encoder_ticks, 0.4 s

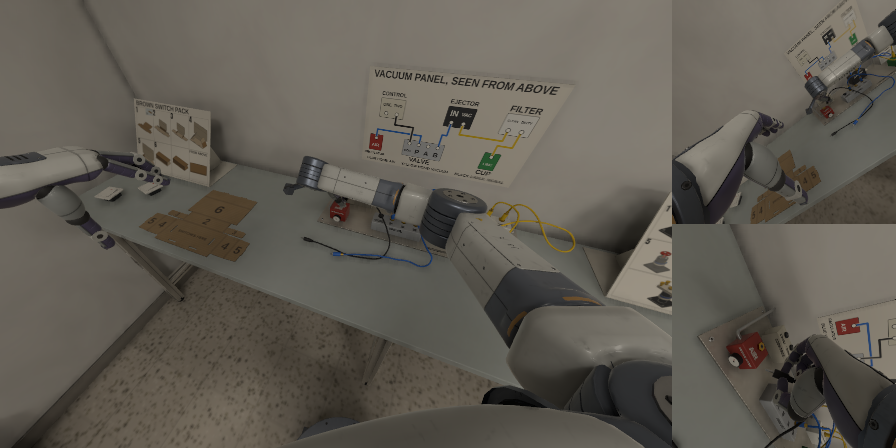R joints 72 17 -78 67 25 -96 58, 691 -187 118, -12 -45 -88, 94 -34 4, 1, tips 18 34 106, 19 55 108, 6 45 63, -10 43 56, -22 42 51. L joints 47 66 -13 130 87 -73 13, 459 220 377, 26 -22 -94, -72 60 -35, 96, tips 15 12 123, 21 -106 124, 4 -106 125, -13 -107 122, -28 -104 102. Torso joints 764. Base. Head -13 46. Camera 129 -18 617, 68 -16 -72, -23 -97 0
2866,2239,1157,2810,2333,958,2702,1,18,34,106,19,55,108,6,45,63,-10,43,56,-22,42,51,2584,2796,1904,3522,3039,1217,2199,96,15,12,123,21,-106,124,4,-106,125,-13,-107,122,-28,-104,102,764,0,0,2048,1896,2570

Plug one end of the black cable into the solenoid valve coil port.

2883,2279,1027,2842,2247,910,2572,0,19,44,101,22,43,100,6,45,62,-10,44,56,-22,42,51,2584,2796,1903,3522,3038,1217,2200,96,15,12,123,21,-106,124,4,-106,125,-13,-107,122,-28,-104,102,764,0,0,2048,1896,2570
